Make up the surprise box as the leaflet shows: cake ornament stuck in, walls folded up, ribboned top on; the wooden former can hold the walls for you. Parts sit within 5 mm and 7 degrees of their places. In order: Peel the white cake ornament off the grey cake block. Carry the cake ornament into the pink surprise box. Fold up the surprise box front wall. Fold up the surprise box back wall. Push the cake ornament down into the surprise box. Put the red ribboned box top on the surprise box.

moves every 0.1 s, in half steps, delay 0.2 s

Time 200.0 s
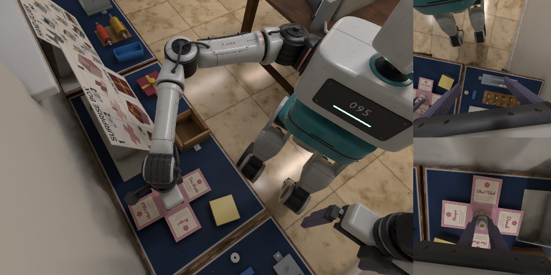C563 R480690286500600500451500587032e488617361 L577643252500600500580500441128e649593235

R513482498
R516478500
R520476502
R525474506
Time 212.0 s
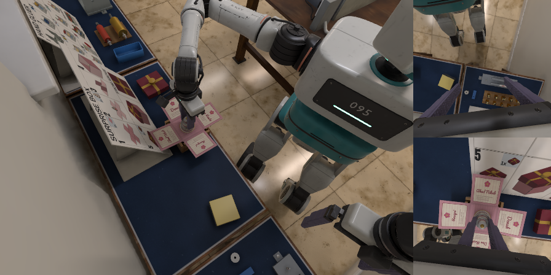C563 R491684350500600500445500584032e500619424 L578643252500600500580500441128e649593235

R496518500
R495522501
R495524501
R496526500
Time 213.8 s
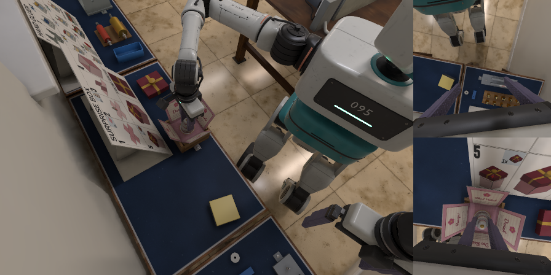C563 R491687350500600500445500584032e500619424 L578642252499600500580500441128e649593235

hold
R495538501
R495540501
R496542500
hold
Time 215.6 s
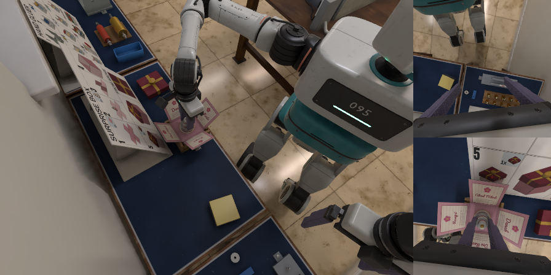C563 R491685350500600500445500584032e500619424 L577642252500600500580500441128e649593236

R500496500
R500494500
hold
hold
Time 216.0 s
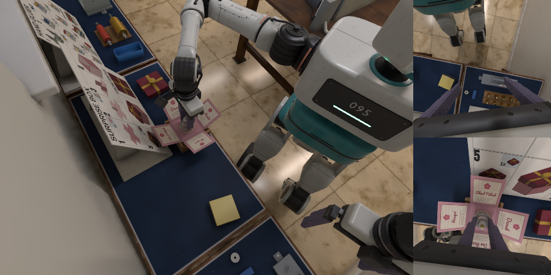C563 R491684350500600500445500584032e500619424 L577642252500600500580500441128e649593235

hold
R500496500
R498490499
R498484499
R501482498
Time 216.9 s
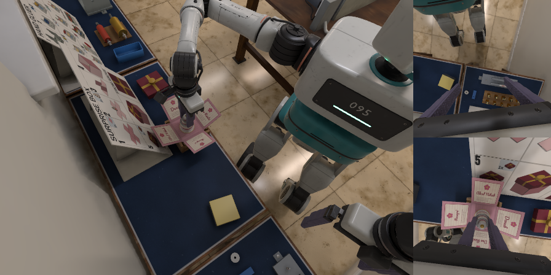C563 R491679350500600500445500584032e500619424 L577643252500600500580500441128e649593235

R500510500
R500516500
R500518500
R500516500
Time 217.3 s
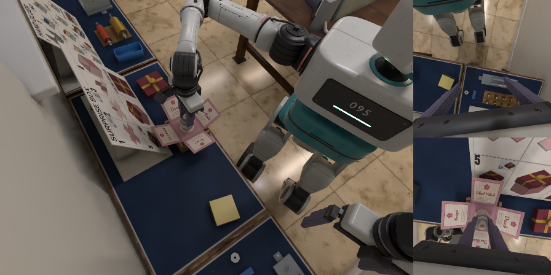C563 R491681350500600500445500584032e500619424 L577643252500600500580500441128e649593235

R500514500
R500512500
R498510499
R498508499
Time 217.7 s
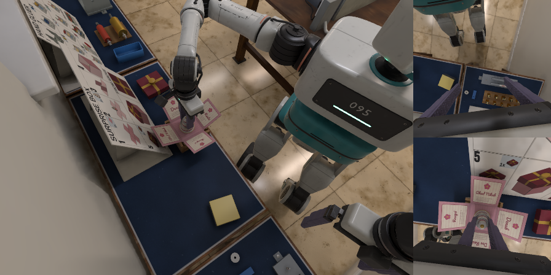C563 R491684350500600500445500584032e500619424 L577643252500600500580500441128e649593235

R500508500
R502508501
R502512501
R502514501
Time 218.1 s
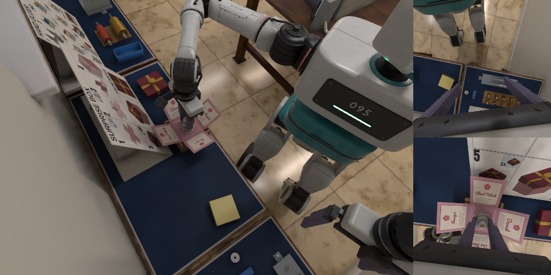C563 R490685350500600500445500584032e500619424 L577643252500600500580500441128e649593235

R500516500
R500518500
R499516502
R499516502
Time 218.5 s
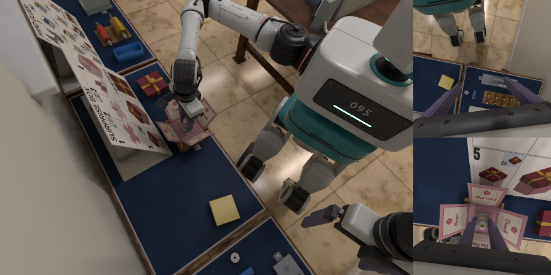C563 R491687350500600500445500584032e500619424 L577643252500600500580500441128e649593235

hold
R499518502
hold
hold
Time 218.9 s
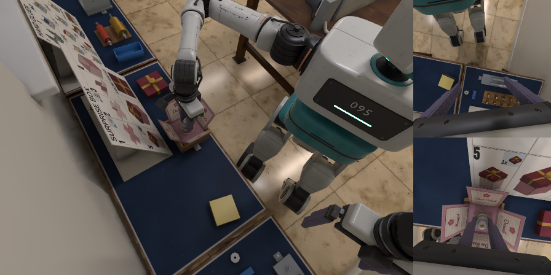C563 R491687350500600500445500584032e500619424 L578643252500600500580500441128e649593235

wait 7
R499514502
R499512502
R499506502
R501502503
R502498501
R502492501
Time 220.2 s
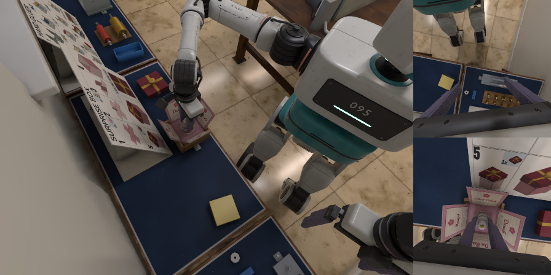C563 R491687350500600500445500584032e500619424 L577643252500600500580500441128e649593235

R500490500
R500492500
R500494500
R500494500
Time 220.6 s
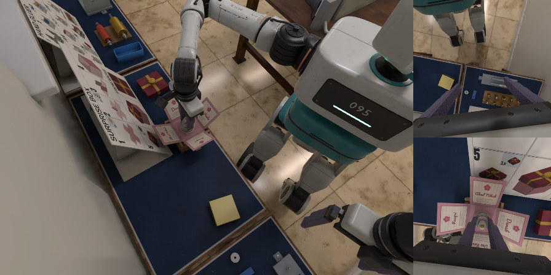C563 R491685350500600500445500584032e500619424 L577643252500600500580500441128e649593235

R500494500
R500494500
hold
hold
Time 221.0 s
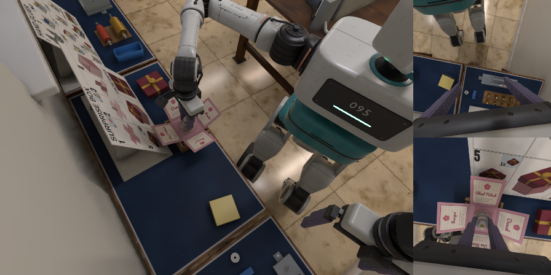C563 R491683350500600500445500584032e500619424 L577643252500600500580500441128e649593235

hold
R500496500
R500494500
R500492500
R501490498
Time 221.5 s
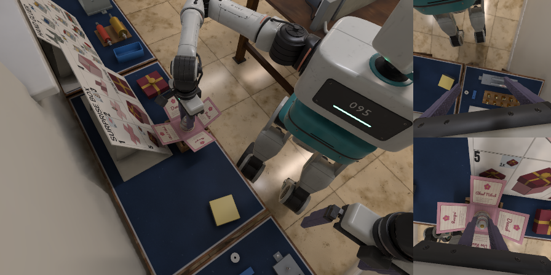C563 R491683350500600500445500584032e500619424 L577643252500600500580500441128e649593235

R501490498
R500494500
hold
hold
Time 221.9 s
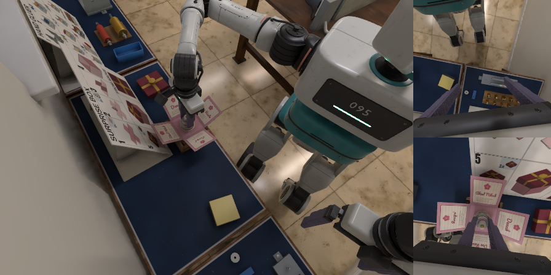C563 R491681350500600500445500584032e500619424 L577643252500600500580500441128e649593235

R498500499
R499500497 B500500499
R500500496 L497500501 B500500497
R500500496500498500500 L495500501500502500500 B500500494
R499500495 L493500503 B500500492
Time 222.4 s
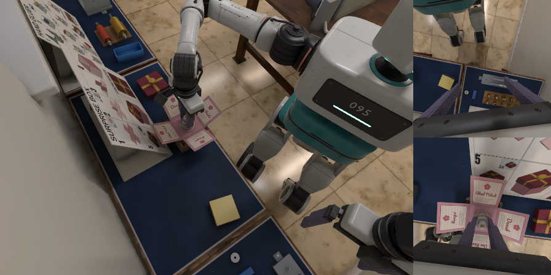C563 R491681350500600500446500584032e500619424 L577643252500600500580500440128e648593235

R499500490500498500500 L492500505500502500500 B500500489
R501500487500496500500 L494500503500502500500 B500500487
R501500482500496500500 L494502503500502500500 B500500485
R501500478500496500500 L494502503500502500500 B500500484
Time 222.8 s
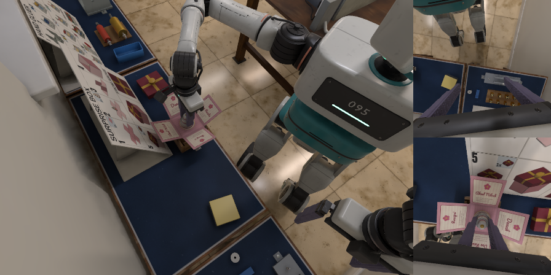C563 R491681352500600500446500584032e501619426 L572643254500600500577500436128e643593235

R500500475500494500500 L494500503 B500500482
R500500470500494500500 L495500502500502500500 B500500481
R500500469500494500500 L495500502 B500500479
R501500467500492500500 L496500503 B500500478
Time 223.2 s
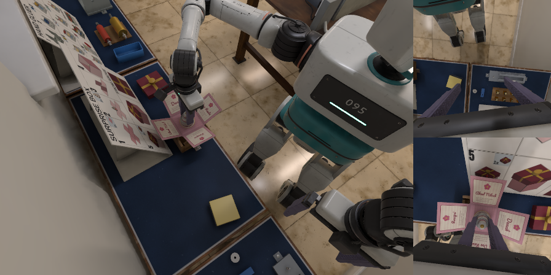C563 R491681353500600500447500585032e501618427 L566643257500600500574500432128e637593234

R501500465498492499500 L496500503 B500500478
R501500463498492499500 L497500503 B500500477
R501500461499490502500 L497500501500502500500 B500500476
R499500461499490502500 B500500476
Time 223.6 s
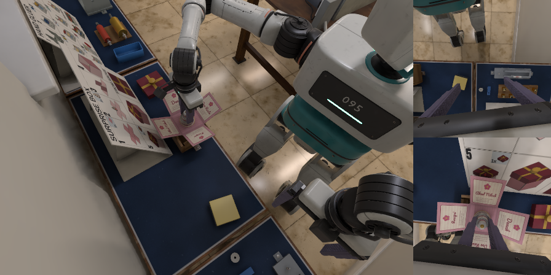C563 R491681354501600500448500586032e502618428 L558643262500600500568500426128e626593234

R499500459500492500500e480492462 B500500477
R501500458500492500500e480490461 B500500478
R502500458500490500500 B500500478
R502500461500490500500 B500500479
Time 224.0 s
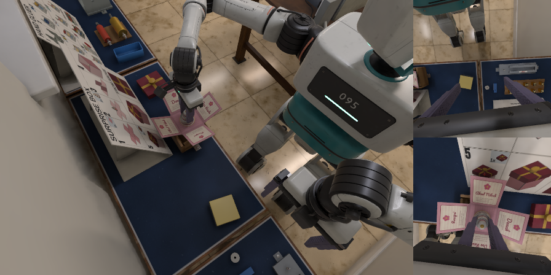C563 R490681354500600500449500586032e502617428 L552643266500600500562500421128e617593234

R499500462498492499500 L502498501 B500500480
R500500465498492499500 L502500499500498500500 B500500481
R501500465500492500500 L503500497 B500500482
R500500467499492502500 L503500495 B500500484
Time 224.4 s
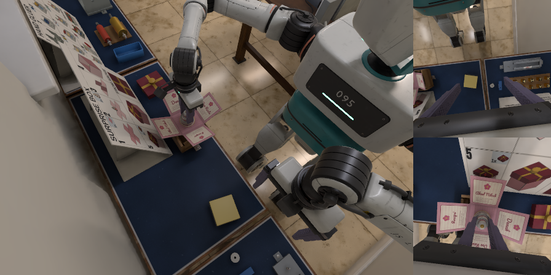C563 R491681354501600500448501585032e503617428 L547643271500600500557500418128e610593234

R499500469500494502500 L505500495 B500500487
R500498471500494500500 L505500495500498500500 B500500489
R500500473500494500500 L505500495 B500500491
R500500480 L505500495500498500500 B500500493
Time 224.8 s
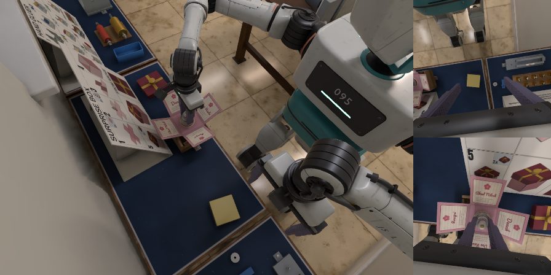C563 R491681353500600500447500585032e503617427 L544643273500600500554500416128e606593234

R501500484500496500500 L507500495 B500500495
R501498486 L507500495500498500500
R500500490500498500500 L505500495
R500500492 L505500495500498500500
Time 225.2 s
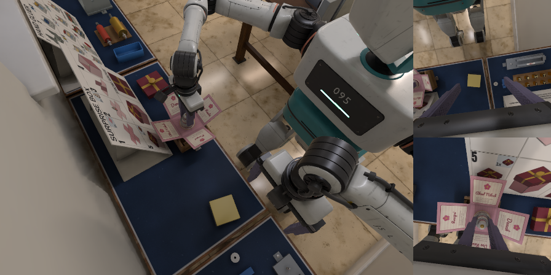C563 R491681351500600500446500584032e503617425 L544643273500600500554500416128e605593233

R499500494500498500500
hold
L500500500
hold
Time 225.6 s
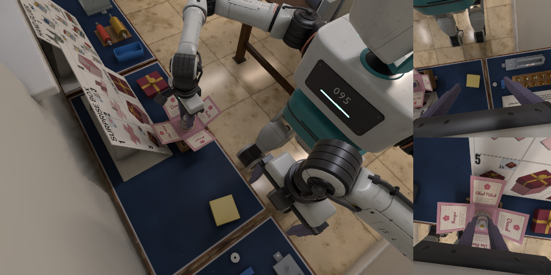C563 R491681350500600500445500583032e502617423 L545643272500600500555500416128e606593233

hold
R500502500 L498502502
R500504502 L497504504502498500500
R500504502 L496506507504496499500
R500504500 L494508509509494498500
R500506500 L491510513511492498500
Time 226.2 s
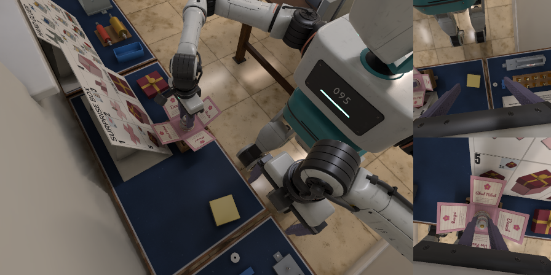C563 R491681350500600500445500584032e503617424 L545643273500600501556500417128e606594233

R500508500 L491514516511490498500
R502506500 L490516520513488498500
R502506500 L487518524515486497500
R500506500 L487520524517484497500
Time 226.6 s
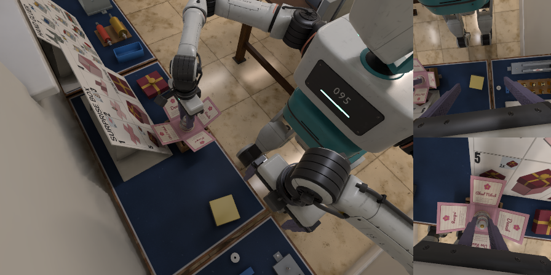C563 R491683350500600500445500584032e503617424 L542646277501600510562507422128e604597232

R500506500 L484522527517484497500
R500506500 L484524529519484496500
R500506500 L481524533521482496500
L479524535523480496500
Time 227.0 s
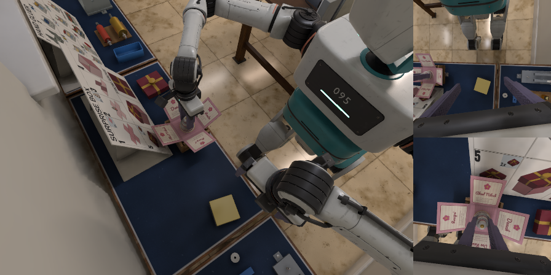C563 R491684350500600500445500584032e503618424 L539651282502597523571514431128e602601232

R500502500 L478526537523480496500
R498504500 L478528537524478494500
R498504500 L478528538525478495500e499530496
R500504500 L476528538527476495500
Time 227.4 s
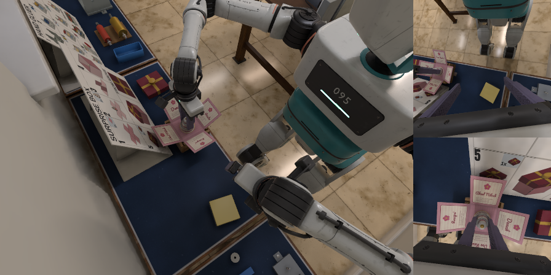C563 R491685350500600500445500584032e503618424 L534657290501592540582522447128e601608232

R500506500 L476530538527476495500
R500508500 L474532538527476495500
R500508500 L474530538527476495500
R500510500 L472528539527476495500
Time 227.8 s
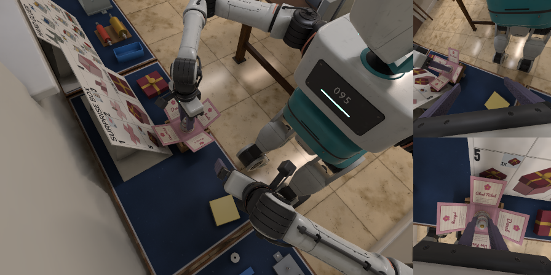C563 R491685350500600500445500584032e503618424 L529663299496582557590528468128e601617231

R500512502 L471530541527476495500
R500512502 L471530541527474495500
R500512502 L472528539527474495500
R500514502 L470528537525476495500
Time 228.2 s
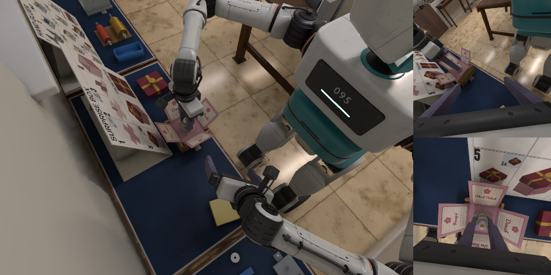C563 R490686350500600500445500584032e503618424 L524669306488571570595528488128e601625231

R500514502 L471528535525476495500e505540505
R500514502 L471526535525476495500
R500516502 L473526533525478495500
L473524533525478497500
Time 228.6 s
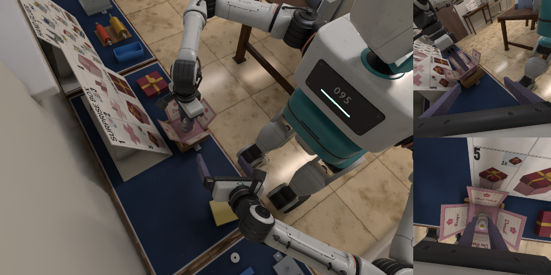C563 R490686350500600500445500584032e503619424 L516675315475555580596524514128e603637232

R500518502 L473524531523478496500
L476522530523480496500
R498520502 L476522528521480496500
L477522526519482496500
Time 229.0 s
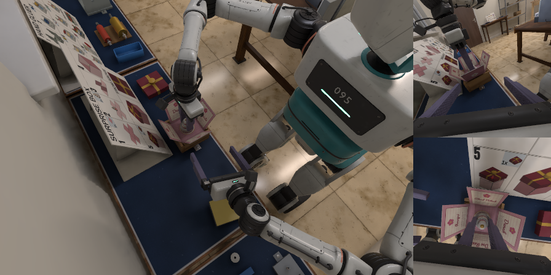C563 R491687350500600500445500584032e503619424 L511680322464541584593517532128e604647235

L477520526519484496500
L477518522517484495500
L480516518515486497500
L483514515515486499500
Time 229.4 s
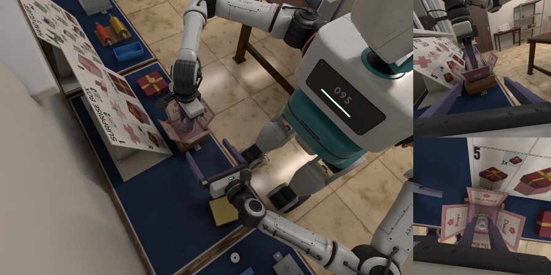C563 R491687350500600500445500584032e503619424 L507684328454530584589508546128e605656239

L485514513513488498500
L489512514511492498500
L490510510507494497500
L491506506504494499500
